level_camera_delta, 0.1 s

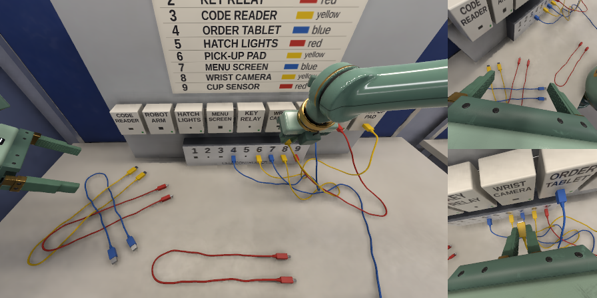R 180 302 354, -3 87 49, 100 -1 8, 16. L -334 283 235, 55 77 32, 50 0 -87, 110. Base. Head -3 44. Camera 499, 0 70 72, 100 0 0

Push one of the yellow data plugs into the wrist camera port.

R496499515500503501484 L500500500 B500500500
